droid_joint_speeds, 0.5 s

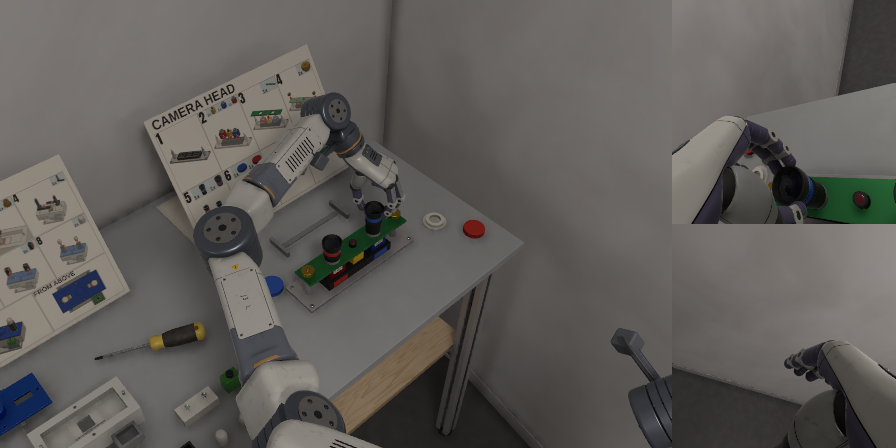R joints 117 13 -83 93 -100 95 -101, 519 42 274, 0 0 -100, 100 0 0, 96, tips 15 -12 123, 21 106 124, 4 106 125, -13 107 122, -28 104 102. L joints 59 98 -51 57 125 -88 -72, 354 712 131, 0 0 -100, -83 56 0, 33, tips 15 -22 124, 24 -70 125, 6 -70 125, -10 -43 56, -22 -42 51. Torso joints 606. Base. Camera -17 -206 1097, 21 67 -72, 95 -30 0

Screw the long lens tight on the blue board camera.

[0.00, 0.00, 0.00, 0.01, 0.00, 0.00, 0.00, 0.00, 0.000, 0.000, 0.000, 0.000, 0.000, 0.000, 0.000, 0.000, 0.000, 0.000, 0.000, 0.000, 0.000, 0.000, 0.000, -0.09, 0.41, -0.27, 0.64, 0.00, 0.86, 1.01, 0.55, 0.000, 0.029, 0.004, 0.002, -0.018, 0.002, 0.000, -0.018, 0.003, 0.000, 0.000, 0.000, 0.000, 0.000, 0.000, 0.000, 0.000, 0.000, 0.000]
